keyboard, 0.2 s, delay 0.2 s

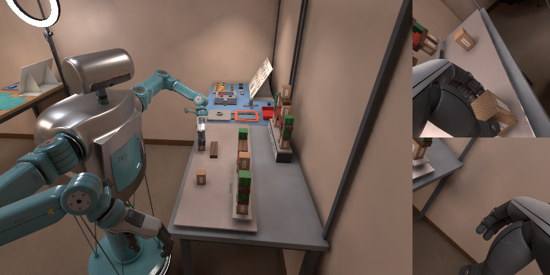R -152 526 359, 1 100 0, 100 -1 -7, 53, tips 15 13 124, 21 81 125, 4 81 125. L -45 676 1104, 0 100 0, -11 0 99, 35, tips 15 -23 124, 21 -73 125, 4 -74 125. Base. Camera 729, -1 51 86, 100 3 0

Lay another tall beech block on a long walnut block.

L> r36 s11 q3 x15
